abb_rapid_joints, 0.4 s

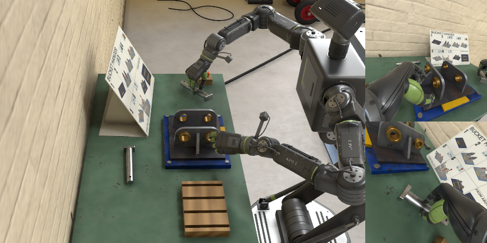R joints 84 66 -92 108 81 -47 7, 491 -242 890, 1 0 -100, 79 61 1, 10, tips 15 28 124, 15 61 126, 7 45 63, -10 43 56, -22 41 51. L joints 48 81 -63 131 41 -19 87, 436 169 963, 18 -73 -66, -97 -2 -25, 31, tips 15 -15 124, 15 -79 125, 6 -44 74, -10 -40 66, -22 -39 59. Torso joints 375. Base. Camera 646 1501 2072, -4 -79 -61, -100 3 3
T_ROB_R: MoveAbsJ [84.4,66.0,-92.1,108.4,80.9,-46.5,7.4], vmax, fine, tool0;
T_ROB_R: g_MoveTo 9.9;
T_ROB_R: Set_thumb [15.1,28.4,124.3];
T_ROB_R: Set_index [15.3,61.1,125.9];
T_ROB_R: Set_middle [7.0,45.5,62.8];
T_ROB_R: Set_ring [-10.1,43.3,55.8];
T_ROB_R: Set_little [-21.8,41.3,51.2];
T_ROB_L: MoveAbsJ [48.2,80.8,-62.8,131.2,41.5,-18.9,87.4], vmax, fine, tool0;
T_ROB_L: g_MoveTo 31.2;
T_ROB_L: Set_thumb [15.5,-15.0,124.1];
T_ROB_L: Set_index [14.8,-78.7,125.3];
T_ROB_L: Set_middle [6.3,-43.8,74.2];
T_ROB_L: Set_ring [-9.6,-40.0,65.9];
T_ROB_L: Set_little [-21.7,-39.5,59.3];
Set_torso [374.5];
Set_base [0.0,0.0,0.0];

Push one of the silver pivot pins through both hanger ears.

T_ROB_R: MoveAbsJ [83.7,63.6,-91.6,114.3,61.7,-53.3,39.1], vmax, fine, tool0;
T_ROB_R: g_MoveTo 0.0;
T_ROB_R: Set_thumb [17.7,53.3,115.4];
T_ROB_R: Set_index [20.5,34.4,114.0];
T_ROB_R: Set_middle [6.9,44.9,63.0];
T_ROB_R: Set_ring [-10.4,42.8,55.9];
T_ROB_R: Set_little [-21.1,40.6,51.4];
T_ROB_L: MoveAbsJ [48.2,80.9,-62.8,131.2,41.4,-18.9,87.5], vmax, fine, tool0;
T_ROB_L: g_MoveTo 31.0;
T_ROB_L: Set_thumb [15.2,-14.2,124.1];
T_ROB_L: Set_index [15.2,-78.6,125.3];
T_ROB_L: Set_middle [6.3,-43.8,74.3];
T_ROB_L: Set_ring [-9.6,-40.1,66.0];
T_ROB_L: Set_little [-21.4,-39.5,58.7];
Set_base [0.0,-0.1,0.0];
